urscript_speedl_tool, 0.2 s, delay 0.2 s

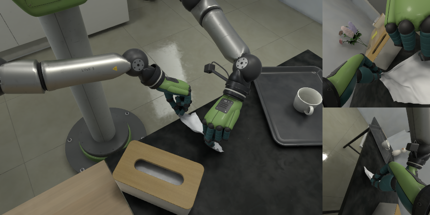R 55 613 456, 16 93 -34, 96 -6 29, 0, tips 16 41 125, 24 48 125, 8 50 127, -10 41 59, -21 39 54. L 137 603 339, -3 94 -34, 67 27 69, 0, tips 15 -41 126, 25 -49 125, 8 -49 127, -10 -40 60, -21 -40 54. Camera 708, 0 80 61, 100 1 0

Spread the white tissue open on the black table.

speedl(in_tool([-0.001, 0.000, -0.002, 0.02, 0.02, -0.01]), a=5) # right
rq_move(255) # right
set_thumb([0.000, 0.000, 0.000]) # right
set_index([0.000, 0.000, 0.000]) # right
set_middle([0.000, 0.000, 0.000]) # right
set_ring([0.000, 0.002, -0.005]) # right
set_little([0.000, 0.000, 0.000]) # right
speedl(in_tool([0.000, 0.000, 0.000, 0.00, 0.00, 0.00]), a=5) # left
rq_move(255) # left
set_thumb([0.000, 0.000, 0.000]) # left
set_index([0.000, 0.000, 0.000]) # left
set_middle([0.000, 0.000, 0.000]) # left
set_ring([0.000, 0.000, 0.000]) # left
set_little([-0.002, -0.005, -0.006]) # left
